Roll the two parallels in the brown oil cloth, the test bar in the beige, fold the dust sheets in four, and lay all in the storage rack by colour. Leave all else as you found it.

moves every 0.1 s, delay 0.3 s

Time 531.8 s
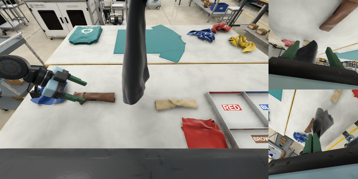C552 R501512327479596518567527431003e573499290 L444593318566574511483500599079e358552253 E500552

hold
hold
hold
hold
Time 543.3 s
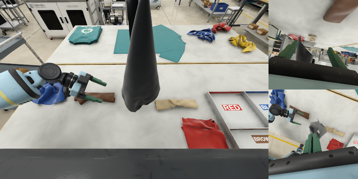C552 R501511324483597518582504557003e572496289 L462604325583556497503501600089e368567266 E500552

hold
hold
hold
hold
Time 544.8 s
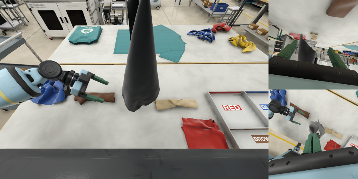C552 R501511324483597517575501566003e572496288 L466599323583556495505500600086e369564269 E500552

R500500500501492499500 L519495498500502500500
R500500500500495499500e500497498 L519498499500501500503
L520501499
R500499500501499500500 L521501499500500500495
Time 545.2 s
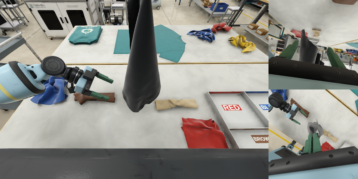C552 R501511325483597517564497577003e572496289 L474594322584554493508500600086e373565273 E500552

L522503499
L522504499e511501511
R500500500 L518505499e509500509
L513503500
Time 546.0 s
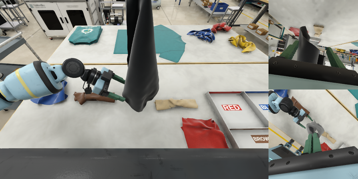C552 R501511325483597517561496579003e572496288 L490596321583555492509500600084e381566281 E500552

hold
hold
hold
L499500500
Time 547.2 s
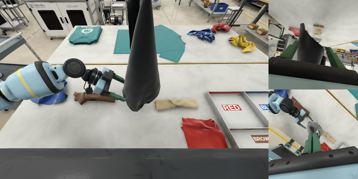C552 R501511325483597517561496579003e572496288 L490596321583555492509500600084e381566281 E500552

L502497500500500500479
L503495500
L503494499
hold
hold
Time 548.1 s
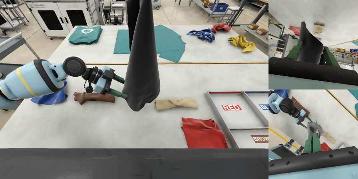C552 R501511325483597517561496579003e572496288 L491594321583555492509500600063e381566281 E500552

hold
hold
hold
hold
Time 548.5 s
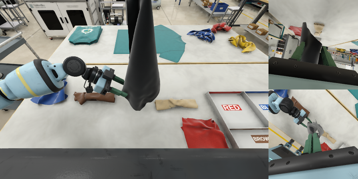C552 R501511325483597517561496579003e572496288 L491594321583555492509500600049e381566281 E500552

hold
hold
hold
hold
hold
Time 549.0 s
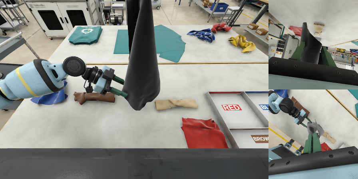C552 R501511325483597517561496579003e572496288 L491594321583555492509500600049e381566281 E500552

hold
hold
hold
hold
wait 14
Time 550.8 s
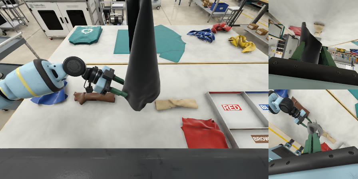C552 R501511325483597517561496579003e572496288 L491594321583555492509500600049e381566281 E500552

hold
hold
hold
hold
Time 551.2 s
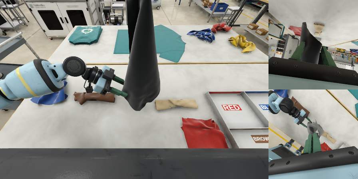C552 R501511325483597517561496579003e572496288 L491594321583555492509500600049e381566281 E500552

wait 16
L501500500500500500490
L501500500500500500490
L501500500500500500490
hold
hold
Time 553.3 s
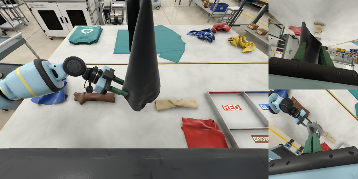C552 R501511325483597517561496579003e572496288 L491594321583555492509500600039e381566282 E500552

L500500500500500500503
L500500500500500500490
hold
L501500500
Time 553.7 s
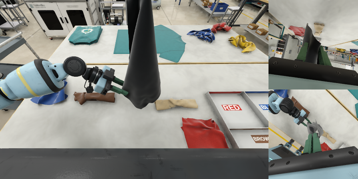C552 R501511325483597517561496579003e572496288 L491594321583555492509500600034e381566282 E500552

L501500500500500500497
hold
hold
L500500500500500500491
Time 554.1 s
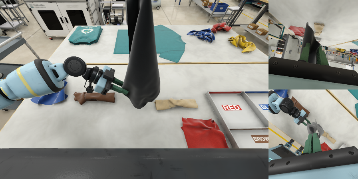C552 R501511325483597517561496579003e572496288 L491594321583555492509500600018e382566282 E500552

hold
L500500499500500500497
hold
L500500500500500500505
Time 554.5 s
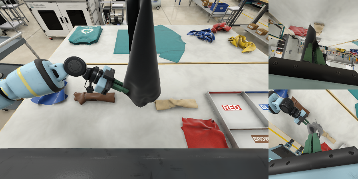C552 R501511325483597517561496579003e572496288 L491594321583555492509500600008e382566282 E500552

hold
L500500500500500500495
hold
hold
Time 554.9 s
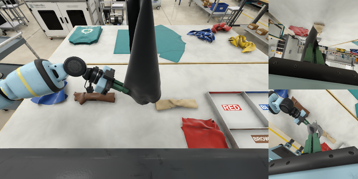C552 R501511325483597517561496579003e572496288 L491594321583555492509500600006e382566282 E500552

hold
hold
hold
hold
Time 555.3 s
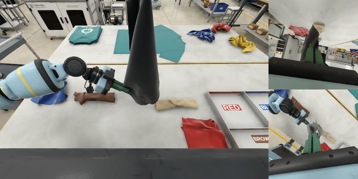C552 R501511325483597517561496579003e572496288 L491594321583555492509500600002e381566282 E500552

hold
hold
hold
hold
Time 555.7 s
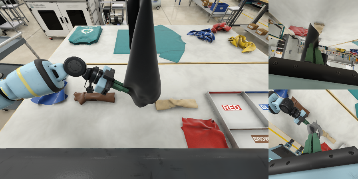C552 R501511325483597517561496579003e572496288 L491594321583555492509500600002e381566282 E500552

hold
hold
hold
hold
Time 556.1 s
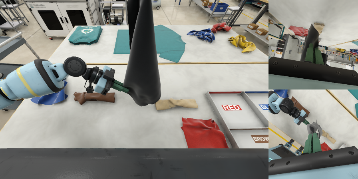C552 R501511325483597517561496579003e572496288 L491594321583555492509500600002e381566282 E500552

hold
hold
hold
hold
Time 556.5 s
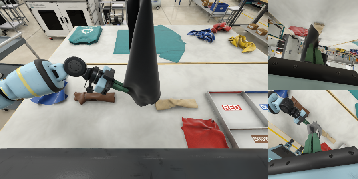C552 R501511325483597517561496579003e572496288 L491594321583555492509500600002e381566282 E500552

hold
hold
hold
hold
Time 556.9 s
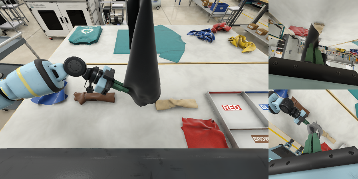C552 R501511325483597517561496579003e572496288 L491594321583555492509500600002e381566282 E500552

B498503500
B494508500
B489514500
B484519501
B479525501
B476529501
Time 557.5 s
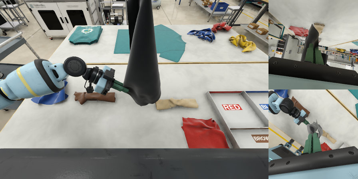C552 R501511325483597517561497579003e571496287 L491594321583555492509500600002e380566280 E500552

B474532500
B473534501
B472535501
B471535501
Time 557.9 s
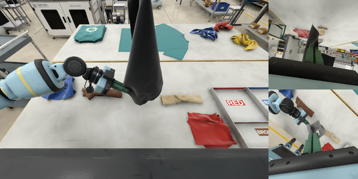C552 R501511325483597517561497579003e570496287 L491594321583555492509500600002e379566280 E500552

B472534500
B474533500
B476530501
B479525501
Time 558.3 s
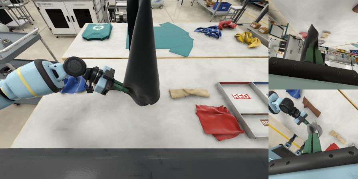C552 R501511325483597517561497579003e571496287 L491594321583555492509500600002e380566280 E500552

B483520501
B488515500
B492510500
hold
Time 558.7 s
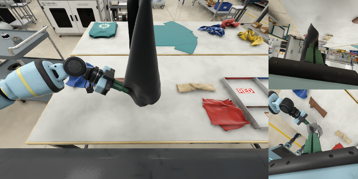C552 R501511325483597517561496579003e572496288 L492594321584554492509500600002e381566281 E500552

hold
hold
hold
hold
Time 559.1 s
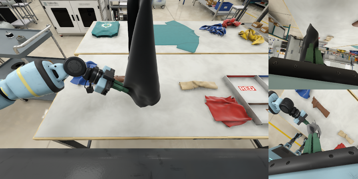C552 R501511325483597518561496579003e573496288 L492594321584554492509500600002e382566282 E500552

hold
hold
hold
R504502498499503500500 L497499498500500501500
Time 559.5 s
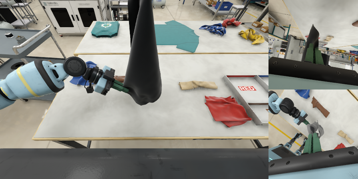C552 R501511325483597517561496579003e573496288 L491594321583555492509500600002e382566282 E500552

R508503495498506501500 L492498495500500503500
R513505491496509502500 L485498491500499505500
R518508488495513503500 L481498489501499506500
R520510487494515503500 L480496488501500506500
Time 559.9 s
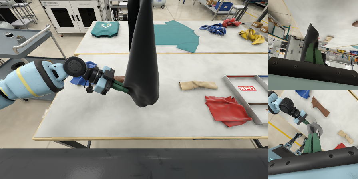C552 R502512324483597517563497577003e574496288 L490594320583556492509500600002e380565281 E500552

R519511487493515502500 L480494488500500507500
R519511488493515502500 L481494488500499507500
R519511487494515502500 L481496488500499507500
R518511487494515502500 L482495488500500507500
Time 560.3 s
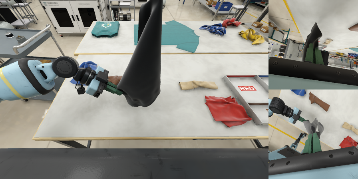C552 R510515319482598513577506564003e584498287 L482592316578563494508500600002e374560276 E500552

R517512487494514502500 L484492488500500507500
R518514487493514501500 L483491489500499507500e492485492
R518516486493515501500 L483490489500499508500
R516517486494515501500 L484489489500499507500
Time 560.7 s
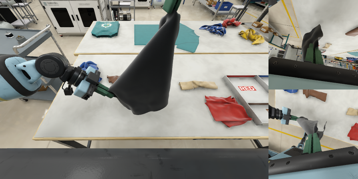C552 R518520313481598508589513544003e594501285 L474590310571571495507500600002e369555272 E500552

R514517486494515501500 L485488489500499507500
R513517487493515501500 L485487489500500507500
R512518488493515501500 L486486489500500508500
R511519488493514500500 L488486489500499508500
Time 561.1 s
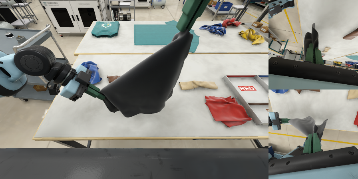C552 R525527307481598503596518521003e603505281 L467585306563578497505500600002e366549268 E500552

R510519487493514500500 L490485489500499507500
R509520486494515500500e515505490 L491484488500499507500
R508521486494515500500 L492483487500500507500
R507521487493515500500 L493483487500500507500
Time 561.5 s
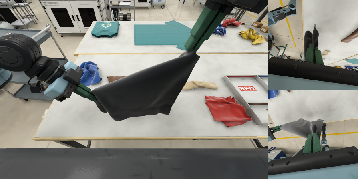C552 R530535302480598498598520498003e610509278 L461579301554584498503500600002e364545266 E500552

R507523488493515499500 L494483487500499508500
R506524488493514499500 L495483488500499508500
R505523487493514499500 L496483488500499507500
R503523487493515499500 L496483489500499507500e505485505
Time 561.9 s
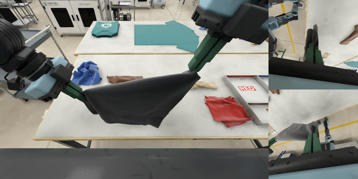C552 R534545296479597493595519473003e616512275 L458572295544590499502500600002e365540267 E500552

R502522487494514499500 L497484490500499507500e506484506
R502518490495511499500 L498487492500500506500e506487506
R501513494497507500500 L498491494499500504500e504490503
R500507498499503500500 L499495497e501496501
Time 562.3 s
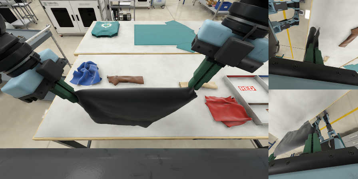C552 R535555290478597488586513451003e620516273 L456564290534594500501500600002e367533269 E500552

hold
hold
hold
hold
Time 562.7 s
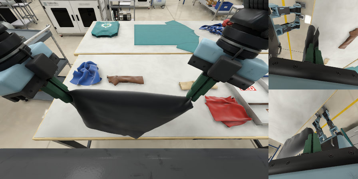C552 R536560288477596486582511443003e621517272 L455561288529596499500501600002e368531270 E500552

hold
hold
R501500500 L501500501
hold
